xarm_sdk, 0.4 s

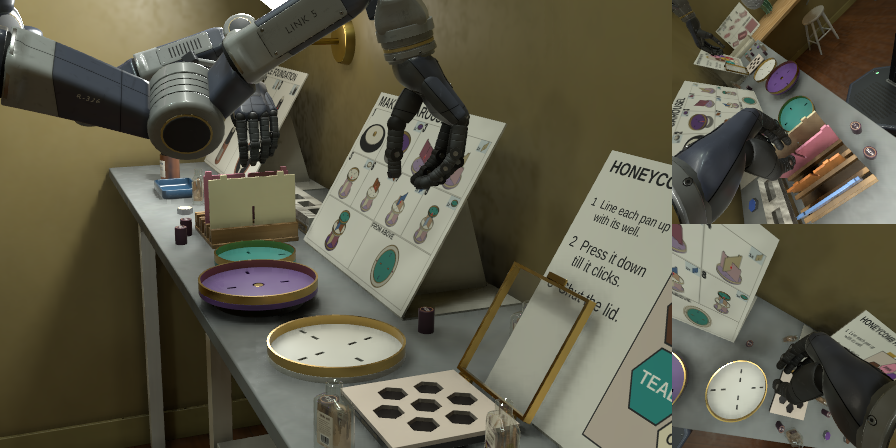R 624 -274 229, -36 2 -93, 93 -4 -36, 15, tips 15 32 124, 21 62 126, 4 62 125, -13 63 121, -28 65 109. L 499 303 149, 0 0 -100, -2 100 0, 16, tips 15 -31 124, 21 -63 126, 4 -62 125, -12 -63 122, -27 -65 109. Base. Camera 317 -1242 431, 21 94 -25, 98 -22 0
right.set_servo_cartesian([624.0, -273.5, 229.4, -158.9, 0.0, 87.6])
right.set_gripper_position(137)
right.move_thumb(15.1, 31.7, 124.2)
right.move_index(21.1, 62.0, 125.5)
right.move_middle(4.2, 62.3, 125.1)
right.move_ring(-12.6, 62.9, 121.3)
right.move_little(-27.8, 65.0, 109.4)
left.set_servo_cartesian([498.9, 303.4, 149.4, 180.0, 0.1, -179.1])
left.set_gripper_position(144)
left.move_thumb(15.1, -31.2, 124.3)
left.move_index(20.9, -62.6, 125.5)
left.move_middle(4.1, -62.3, 124.8)
left.move_ring(-12.5, -63.2, 121.7)
left.move_little(-27.5, -64.8, 109.3)
base.move(0.0, 0.0, 0.0)

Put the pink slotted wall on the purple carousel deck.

right.set_servo_cartesian([624.1, -273.2, 229.4, -158.9, -0.1, 87.6])
right.set_gripper_position(140)
right.move_thumb(15.0, 31.5, 124.2)
right.move_index(21.1, 62.1, 125.5)
right.move_middle(4.3, 62.7, 125.1)
right.move_ring(-12.6, 62.3, 121.3)
right.move_little(-27.7, 65.0, 109.3)
left.set_servo_cartesian([498.4, 302.9, 124.8, 180.0, 0.1, -179.1])
left.set_gripper_position(149)
left.move_thumb(15.2, -30.9, 124.4)
left.move_index(20.9, -62.8, 125.6)
left.move_middle(4.1, -62.8, 124.9)
left.move_little(-27.4, -64.8, 109.3)
